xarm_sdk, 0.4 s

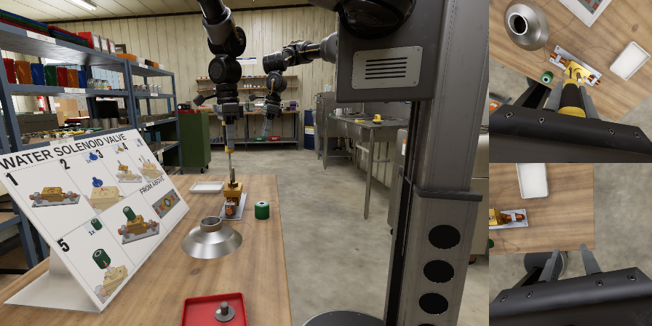R 404 -296 203, 23 9 -97, 37 -93 0, 38. L 430 41 213, -1 -1 -100, 53 -85 0, 29. Camera 138 759 336, 31 -92 -23, -95 -32 -3
right.set_servo_cartesian([403.8, -295.8, 202.8, -179.9, -14.1, 21.9])
right.set_gripper_position(290)
left.set_servo_cartesian([429.6, 40.8, 212.7, 179.9, 0.8, 32.1])
left.set_gripper_position(223)

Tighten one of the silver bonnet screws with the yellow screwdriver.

right.set_servo_cartesian([403.3, -295.8, 202.9, -179.9, -14.1, 21.9])
left.set_servo_cartesian([429.1, 39.8, 211.9, 179.7, 0.5, 85.2])
left.set_gripper_position(2)
